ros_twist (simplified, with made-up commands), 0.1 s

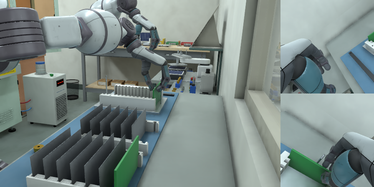R 866 40 103, 8 0 -100, 98 -16 8, 12, tips 22 42 153, 30 74 154, 6 74 154. L 799 390 225, -1 0 -100, -97 26 1, 41, tips 22 -27 153, 30 -89 155, 6 -88 155. Base. Camera 885 -949 351, -8 96 -27, 100 9 2

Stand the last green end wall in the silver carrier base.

right_twist: {linear: {x: -0.016, y: -0.103, z: 0.064}, angular: {x: 0.00, y: 0.00, z: 0.00}}
right_gripper: {position: 0.012}
right_thumb: {thumb_x: 0.000, thumb_y: 0.000, thumb_z: 0.000}
right_index: {index_x: 0.000, index_y: 0.000, index_z: 0.000}
right_middle: {middle_x: 0.000, middle_y: 0.000, middle_z: 0.000}
left_twist: {linear: {x: 0.000, y: 0.000, z: 0.000}, angular: {x: 0.00, y: 0.00, z: 0.00}}
left_gripper: {position: 0.041}
left_thumb: {thumb_x: 0.000, thumb_y: 0.000, thumb_z: 0.000}
left_index: {index_x: 0.000, index_y: 0.000, index_z: 0.000}
left_middle: {middle_x: 0.000, middle_y: 0.000, middle_z: 0.000}
cmd_vel: {linear: {x: 0.000, y: 0.000}, angular: {z: 0.00}}
